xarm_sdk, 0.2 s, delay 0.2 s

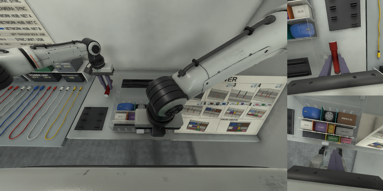R 270 -40 114, 5 0 -100, -1 -100 0, 0. L 570 230 61, 0 0 -100, 0 100 0, 25. Base. Head 0 52. Camera 145 0 518, 62 0 -79, 0 -100 0
right.set_servo_cartesian([269.7, -40.2, 113.7, -179.8, -2.8, -0.5])
right.set_gripper_position(0)
left.set_servo_cartesian([570.3, 229.6, 60.8, -180.0, 0.1, 179.9])
left.set_gripper_position(166)
base.move(0.0, 0.0, 0.0)
head.move(0.1, 51.9)

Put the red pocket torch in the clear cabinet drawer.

right.set_servo_cartesian([269.7, -40.2, 113.8, -179.7, -2.8, -0.5])
right.set_gripper_position(30)
left.set_servo_cartesian([541.9, 222.1, 116.8, -180.1, -0.1, 187.9])
left.set_gripper_position(120)
base.move(-0.1, 0.0, 0.0)
head.move(0.2, 51.9)
